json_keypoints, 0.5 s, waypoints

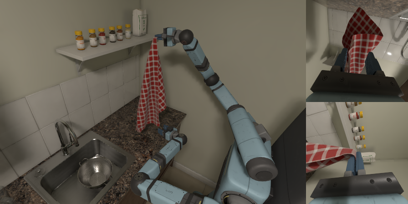R 699 -211 1726, 99 0 -14, 14 0 99, 2. L 577 -155 1112, 95 -24 -18, 24 97 0, 50. Camera 200 655 1921, 42 -72 -54, -84 -53 6
{"right": {"points": [580.2, -210.8, 1742.4, 697.6, -211.0, 1715.3, 700.5, -211.0, 1737.0]}, "left": {"points": [462.4, -125.9, 1133.1, 585.5, -120.8, 1112.1, 568.5, -188.4, 1112.0]}}

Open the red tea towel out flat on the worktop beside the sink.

{"right": {"points": [580.0, -210.5, 1742.4, 697.6, -210.7, 1716.2, 700.3, -210.7, 1736.5]}, "left": {"points": [490.2, -147.2, 1127.0, 613.3, -142.2, 1106.0, 596.3, -209.7, 1105.9]}}
